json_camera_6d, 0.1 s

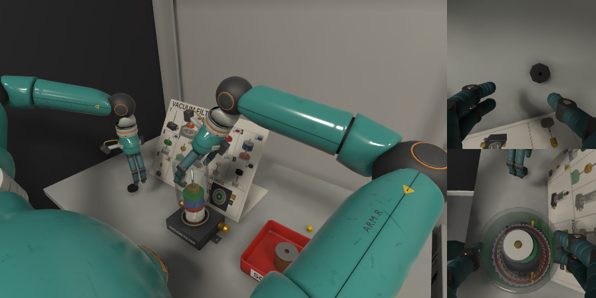R -78 45 618, -42 61 67, 54 -42 73, 82, tips 0 -53 145, 12 47 147, -12 46 146. L -289 81 815, 0 87 49, -53 -42 74, 64, tips 0 41 146, 12 -40 146, -12 -40 147. Base. Camera 563, 0 -87 -50
{"right": {"position": [-0.078, 0.045, 0.618], "rotation": [-0.731, -0.666, 0.151, 0.536, -0.422, 0.731], "gripper": 0.082, "thumb": [0.000, -0.053, 0.145], "index": [0.012, 0.047, 0.147], "middle": [-0.012, 0.046, 0.146]}, "left": {"position": [-0.289, 0.081, 0.815], "rotation": [-0.850, 0.256, -0.460, -0.527, -0.421, 0.739], "gripper": 0.064, "thumb": [0.000, 0.041, 0.146], "index": [0.012, -0.040, 0.146], "middle": [-0.012, -0.040, 0.147]}, "base": [0.000, 0.000, 0.000]}

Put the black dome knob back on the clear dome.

{"right": {"position": [-0.077, 0.044, 0.618], "rotation": [-0.731, -0.666, 0.151, 0.536, -0.423, 0.730], "gripper": 0.067, "thumb": [0.000, -0.033, 0.145], "index": [0.012, 0.032, 0.147], "middle": [-0.012, 0.032, 0.145]}, "left": {"position": [-0.306, 0.088, 0.833], "rotation": [-0.555, 0.408, -0.725, -0.832, -0.275, 0.482], "gripper": 0.064, "thumb": [0.000, 0.041, 0.145], "index": [0.012, -0.040, 0.147], "middle": [-0.012, -0.040, 0.147]}, "base": [0.000, 0.000, 0.000]}
